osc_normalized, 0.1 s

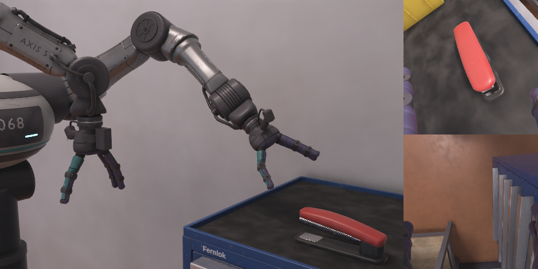R 326 10 112, 0 0 -100, 0 100 0, 83, tips 0 -50 96, 8 49 97, -8 49 97. L 523 277 124, 77 0 -64, -38 -81 -45, 83, tips 0 51 94, 8 -49 98, -8 -49 98. Camera 872 -382 307, -63 76 -17, 77 64 0

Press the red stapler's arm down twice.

[0.000, 0.000, 0.000, 0.000, 0.000, 0.000, -1.00, 0.000, 0.000, 0.000, 0.000, 0.000, 0.000, 0.000, 0.000, 0.000, -0.041, 0.000, 0.021, 0.000, 0.000, 0.000, -1.00, 0.000, 0.000, 0.000, 0.000, 0.000, 0.000, 0.000, 0.000, 0.000]
